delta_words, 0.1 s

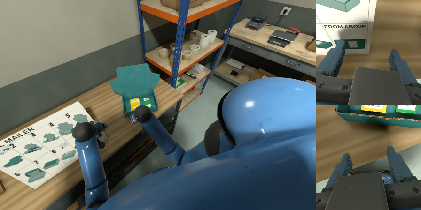R -124 636 366, -25 87 42, 86 0 51, 68. L -353 638 281, -25 88 41, 86 1 51, 84. Base. Camera 768, 0 81 59, 100 0 0

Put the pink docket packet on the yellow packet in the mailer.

R left 1 near 1 tipaway 0 L left 1 near 1 tipaway 0 B499543524
